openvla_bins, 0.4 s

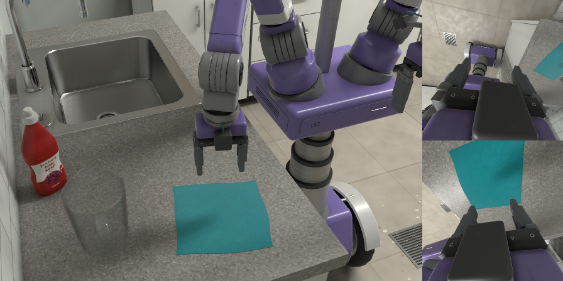R 19 52 952, 1 77 63, -99 8 -8, 76. L 418 -83 920, 1 78 63, -93 23 -27, 94. Camera 764, -1 -78 -63

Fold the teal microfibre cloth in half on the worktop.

128 164 142 128 129 129 206 128 128 128 128 128 128 255
